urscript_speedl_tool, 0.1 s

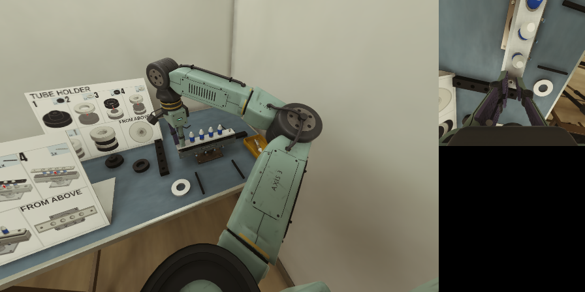R -151 374 431, 0 100 0, 61 0 -79, 15. Base. Head -16 43. Camera 493, 0 68 73, 100 0 0

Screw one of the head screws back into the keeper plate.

speedl(in_tool([0.002, -0.005, -0.004, 0.04, -0.02, -2.24]), a=5)
rq_move(223)
set_base([0.000, 0.000, 0.00])
set_head([0.00, 0.00])
